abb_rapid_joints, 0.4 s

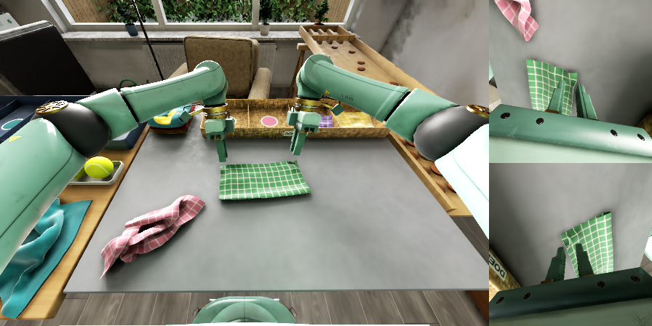R joints 100 24 -85 64 151 -130 -3, 572 -163 825, -41 9 -91, -91 -5 40, 20. L joints 100 14 -88 64 149 -123 3, 551 66 818, -41 -9 -91, 91 -4 -41, 20. Torso joints 180. Base. Head 0 52. Camera 217 0 1205, 62 0 -78, 0 -100 0
T_ROB_R: MoveAbsJ [99.5,24.2,-85.4,63.9,150.8,-130.4,-2.5], vmax, fine, tool0;
T_ROB_R: g_MoveTo 19.8;
T_ROB_L: MoveAbsJ [99.8,13.5,-87.9,63.5,148.9,-123.0,2.7], vmax, fine, tool0;
T_ROB_L: g_MoveTo 20.2;
Set_torso [180.2];
Set_base [0.0,0.0,0.0];
Set_head [-0.1,51.6];

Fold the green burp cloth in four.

T_ROB_R: MoveAbsJ [100.0,25.3,-85.0,65.5,149.9,-129.8,-2.1], vmax, fine, tool0;
T_ROB_R: g_MoveTo 24.8;
T_ROB_L: MoveAbsJ [101.1,14.2,-88.2,65.7,147.9,-121.3,5.9], vmax, fine, tool0;
T_ROB_L: g_MoveTo 24.2;
Set_head [-0.2,51.6];
